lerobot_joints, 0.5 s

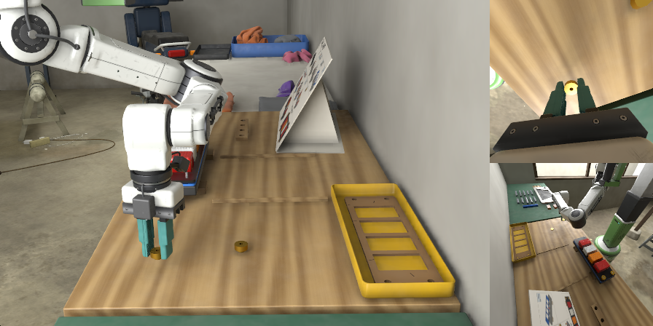R joints -49 68 104 129 -65 -93 13, 594 -99 47, -1 -1 -100, 100 -9 0, 25. Torso joints 472. Base. Camera 937 -939 533, -20 92 -35, 98 20 -3
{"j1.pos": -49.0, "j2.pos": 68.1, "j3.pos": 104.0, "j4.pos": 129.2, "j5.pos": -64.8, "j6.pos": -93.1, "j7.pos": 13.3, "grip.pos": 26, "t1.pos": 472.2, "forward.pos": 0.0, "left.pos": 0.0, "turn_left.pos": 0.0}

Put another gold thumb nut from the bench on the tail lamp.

{"j1.pos": -49.1, "j2.pos": 67.2, "j3.pos": 100.7, "j4.pos": 130.5, "j5.pos": -65.9, "j6.pos": -97.0, "j7.pos": 2.8, "grip.pos": 0, "t1.pos": 472.3, "forward.pos": 0.1, "left.pos": -0.1, "turn_left.pos": 0.0}
